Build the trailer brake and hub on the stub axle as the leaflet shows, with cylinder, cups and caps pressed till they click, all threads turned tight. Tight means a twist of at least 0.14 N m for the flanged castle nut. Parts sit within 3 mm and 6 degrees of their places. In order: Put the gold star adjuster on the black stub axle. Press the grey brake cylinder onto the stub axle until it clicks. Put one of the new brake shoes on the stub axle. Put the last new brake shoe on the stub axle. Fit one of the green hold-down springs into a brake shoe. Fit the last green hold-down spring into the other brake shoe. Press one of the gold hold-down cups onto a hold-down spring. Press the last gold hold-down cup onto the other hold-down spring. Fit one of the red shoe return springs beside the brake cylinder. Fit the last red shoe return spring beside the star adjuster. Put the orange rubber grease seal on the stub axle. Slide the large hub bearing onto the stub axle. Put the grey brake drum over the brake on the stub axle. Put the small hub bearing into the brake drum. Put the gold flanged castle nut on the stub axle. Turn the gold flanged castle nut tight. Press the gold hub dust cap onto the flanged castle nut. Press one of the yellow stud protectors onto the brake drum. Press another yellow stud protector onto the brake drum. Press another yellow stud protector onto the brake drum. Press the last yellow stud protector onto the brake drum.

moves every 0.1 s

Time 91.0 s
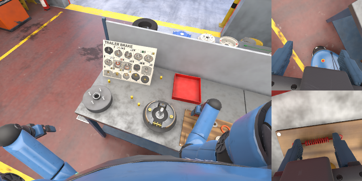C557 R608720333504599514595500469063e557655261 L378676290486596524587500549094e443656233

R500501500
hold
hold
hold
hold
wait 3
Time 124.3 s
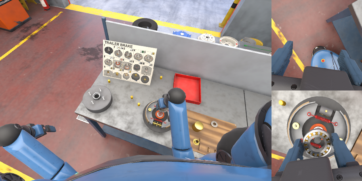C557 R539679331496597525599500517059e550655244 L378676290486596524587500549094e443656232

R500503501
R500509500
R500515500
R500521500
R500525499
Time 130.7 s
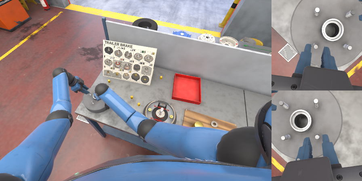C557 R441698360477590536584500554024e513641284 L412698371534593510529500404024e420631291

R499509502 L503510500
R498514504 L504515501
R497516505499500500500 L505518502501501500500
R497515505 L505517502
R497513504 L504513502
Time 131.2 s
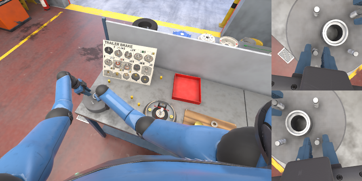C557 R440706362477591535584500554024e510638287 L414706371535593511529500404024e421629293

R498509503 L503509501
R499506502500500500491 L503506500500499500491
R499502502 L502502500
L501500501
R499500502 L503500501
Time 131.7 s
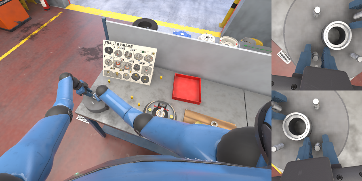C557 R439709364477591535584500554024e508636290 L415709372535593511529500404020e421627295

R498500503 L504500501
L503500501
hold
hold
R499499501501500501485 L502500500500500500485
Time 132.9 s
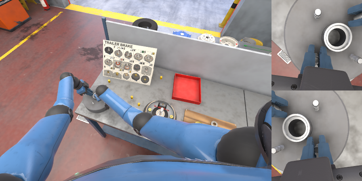C557 R438709364477591535584500554011e508635290 L416709372534593511529500404011e421627295

R494499503 L508500498
R491499504 L510500497
R490499504 L512500496
R490499504 L513500496
hold
hold
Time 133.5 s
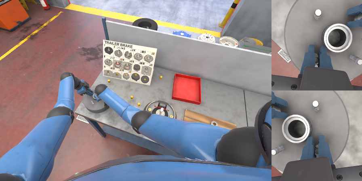C557 R438709364479592534584500554011e506634291 L416709372532594511530501405011e422628294

R490494503 L512498496
R490490503 L512495496
R490484503 L512490496
R490477503 L512485495
R490472503 L512481495
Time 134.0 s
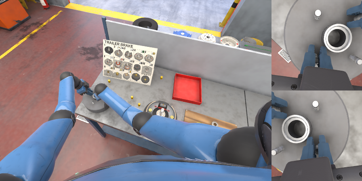C557 R439707363480592533584499554011e508635288 L417707370533594511530501405011e424631289

R489471502 L511479494
R489474502 L511482495
R489478503 L511486496
R489482504
R488484504
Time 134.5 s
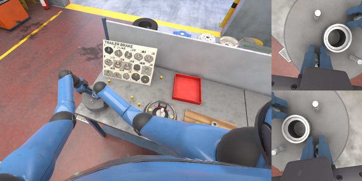C557 R439703363480592533584499554011e508635289 L417703371532594511530501405011e424632289

hold
hold
R492481501 L514490494
R496479500 L518487493
R501477498 L523485491
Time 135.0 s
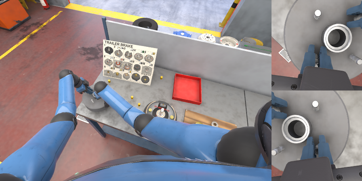C557 R441702363480592533584499554011e510636288 L419702370532594511530501405011e425633288

R506475497 L528483490499502497500
R512472495502500504500 L534481489
R516469494 L538478487499502497500
R518468493502500504500 L540476486
R520467493 L542476486499502498500
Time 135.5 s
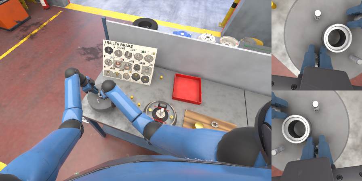C557 R454693358481593532585499553011e519644281 L433694366533594509529499404011e431639282

R520468492502501504500 L542476485
R520468492 L542476485499502497500
R520468493 L542476485
R520469493502500504500 L542477485499502497500
R521469493502501504500 L542477485
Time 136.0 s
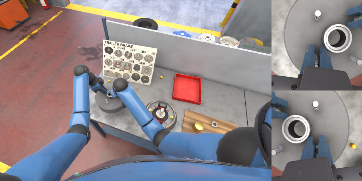C557 R470685353482593531585499552011e530650274 L448685361533594508528498404011e438643278

R521470492 L543478485
R522471492 L543478484500502497500
R522472492 L544479483
R523473492 L544480483
R523474492 L544481483
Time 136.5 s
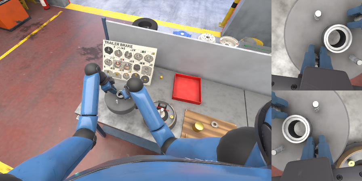C557 R487676348482594531586499552011e538653267 L466677356533594507528497404011e444645275

R523474492 L544481483
R523474492 L544481483
R523474491 L544481483
R523475491 L545482483
R523475491 L545482483
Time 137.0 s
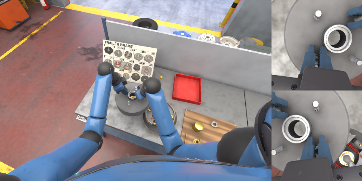C557 R507668341483594531586499551011e544655261 L486669350533594507528497404011e451645273

R523476492 L544482483
R523478492 L544484482
R524480491 L545486482
R525481491 L546488482
R525483491 L546490482
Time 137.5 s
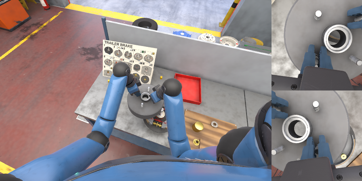C557 R524664336483594531586499552011e548655254 L502665344533594506528497404011e458644272

R525486491 L546492482
R525488491 L546494482
R524488491 L545495482
R522489491 L543495482
R516490493 L537496484
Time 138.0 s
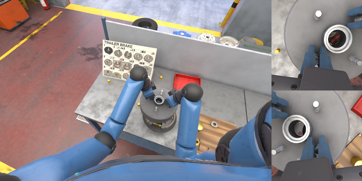C557 R544663329483594531586499552011e549655247 L523664338533594506528496404011e465643271

R511491495 L532496486
R504491498 L525495488
R499490499 L520494490
L515494491
hold
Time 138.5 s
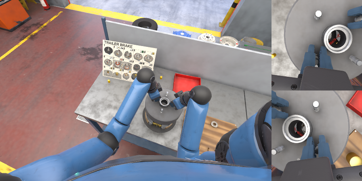C557 R550664327483593531586499551011e548655245 L528665336533594506528497404011e468642271

hold
R490490502 L511495492
R491492501503499506500 L512496491501501498500
R491497501 L512502491502501499500
R491503501503499506500 L511508491
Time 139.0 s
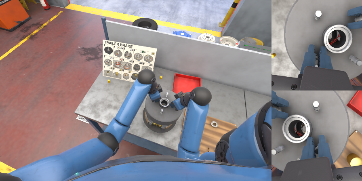C557 R550666327482593531585499552011e548655243 L529667336532594507528497404011e469643270

R490509501503499506500 L511515492501501498500
R490514502 L510519492
R489516502 L510521492
R490516502 L510521492
R490513502 L510519493
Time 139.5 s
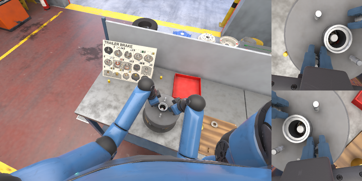C557 R550680327481593532585500552011e546654235 L529681335532595507529498404011e467645267

R490510502 L511516493
R490506502 L510511493
R490501502 L510506493
R490497502 L510502493
R490493503 L510499494
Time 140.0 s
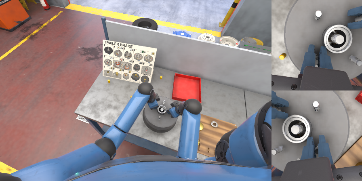C557 R550688327481593532585500552011e545654232 L529689335531595507529498404011e466646265

R490491503 L510496494
hold
hold
hold
R490490503 L511496494
R490494503503498506500 L511499493502501498500
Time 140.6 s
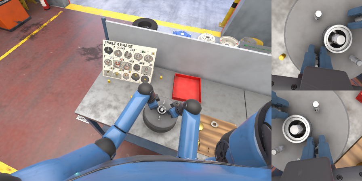C557 R550689327481593532585500552011e545654232 L529690335531595507529498404011e466646265

R490498503503497506500 L510503493502500498500
R490500503503497506500 L510505493502499498500
R490500503503497506500 L510505493
R490499503 L511504493
R490496502 L511502494
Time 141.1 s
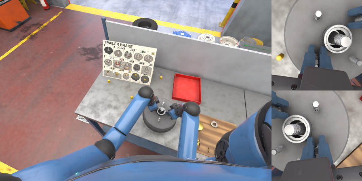C557 R551694327479592533584500555011e545654231 L529695335530595510532500405011e465647264

R490495502 L511502494
R490496503
L511502494500501497500
hold
hold
R495497501501499502500 L505501496500501498500
